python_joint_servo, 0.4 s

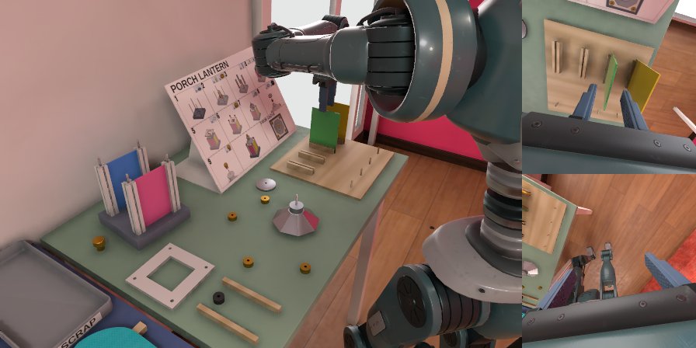R joints 92 53 -62 120 -73 115 -109, 357 -215 383, 0 0 -100, 0 -100 0, 110. L joints 74 26 -80 70 -104 88 92, 558 155 147, 0 0 -100, 75 -66 0, 39. Torso joints 458. Base. Camera -458 493 614, 82 -12 -55, -15 -99 0
right.servo_j([1.603, 0.919, -1.084, 2.093, -1.279, 1.999, -1.899])
right.gripper.move(0.110)
left.servo_j([1.297, 0.455, -1.399, 1.229, -1.816, 1.532, 1.609])
left.gripper.move(0.039)
torso.move(0.458)
base.move(0.000, 0.000, 0.000)

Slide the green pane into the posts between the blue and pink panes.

left.servo_j([1.269, 0.452, -1.409, 1.213, -1.831, 1.500, 1.599])
